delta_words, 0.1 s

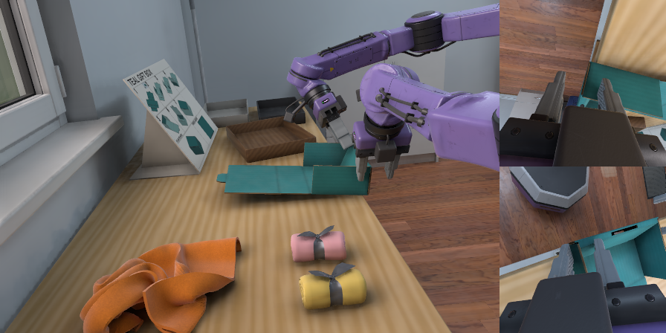R 198 331 957, 37 79 -50, -7 -51 -86, 31. L 217 332 780, 2 88 47, -100 0 3, 46. Base. Camera 1172, -4 35 93, 99 11 0

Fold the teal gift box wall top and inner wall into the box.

R left 1 down 13 tipaway 1 tipright 1 close 2 L left 2 down 1 away 1 tipaway 0
